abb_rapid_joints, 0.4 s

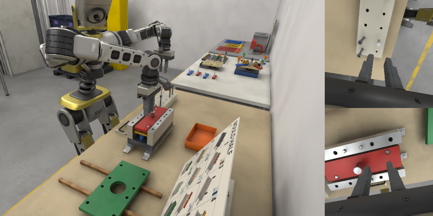R joints 114 32 -116 98 -71 76 55, 455 -137 1021, 0 -1 -100, 6 -100 1, 31. L joints 128 77 -115 135 -75 93 148, 297 280 1051, 0 0 -100, -100 -3 0, 23. Torso joints 439. Base. Camera 832 -778 1436, -39 79 -47, 88 47 6
T_ROB_R: MoveAbsJ [114.5,32.0,-115.8,97.6,-70.9,76.1,55.0], vmax, fine, tool0;
T_ROB_R: g_MoveTo 31.4;
T_ROB_L: MoveAbsJ [128.3,77.3,-114.9,134.8,-75.4,93.2,147.7], vmax, fine, tool0;
T_ROB_L: g_MoveTo 22.6;
Set_torso [438.8];
Set_base [0.0,0.0,0.0];

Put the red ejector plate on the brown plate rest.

T_ROB_R: MoveAbsJ [114.0,24.4,-114.6,95.9,-68.7,75.0,60.3], vmax, fine, tool0;
T_ROB_R: g_MoveTo 32.5;
T_ROB_L: MoveAbsJ [128.3,77.3,-114.9,134.8,-75.5,93.2,147.7], vmax, fine, tool0;
Set_base [-0.1,0.1,0.0];
